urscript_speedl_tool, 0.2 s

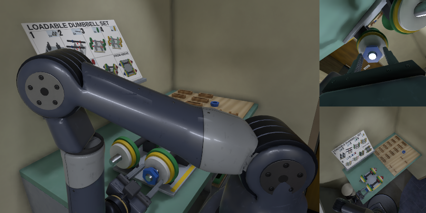R -44 430 532, 55 1 83, -75 -44 50, 61. Base. Camera 517, -1 37 93, 100 3 0

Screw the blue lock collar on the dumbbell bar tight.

speedl(in_tool([-0.001, -0.004, 0.002, -0.02, 0.01, -1.96]), a=5)
rq_move(113)
set_base([0.000, 0.000, 0.00])
